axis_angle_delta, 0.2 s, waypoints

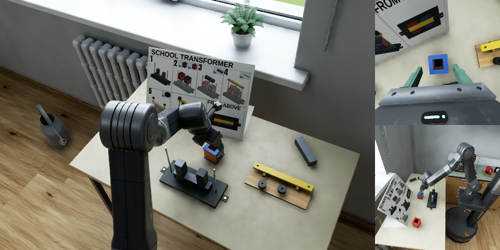R 609 142 99, 31 -2 -95, -6 -100 0, 78. Base. Camera 11 -308 1110, 47 43 -77, 58 -81 -10

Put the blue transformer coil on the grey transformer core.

position: 0.4 -0.1 -1.3; rotation: -0.12 0.11 0.99 0.2
